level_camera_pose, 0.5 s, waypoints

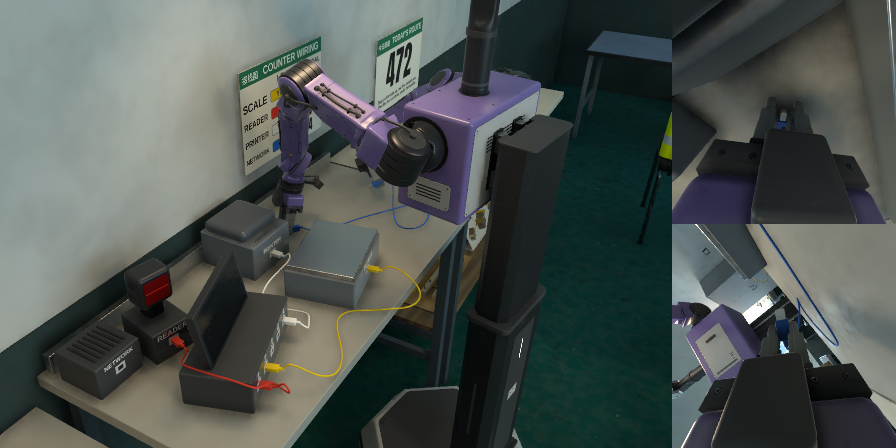R 138 919 1766, 21 25 -94, 34 89 31, 16. L -135 974 1576, -16 99 -6, -38 0 92, 24. Base. Camera 992, 1 52 85, 100 -1 0
R534730691521525406534589531016 L466744644484599494462500592024 B500500500

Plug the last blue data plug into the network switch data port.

R534729692520527406535588532000 L466742644484599494462500592000
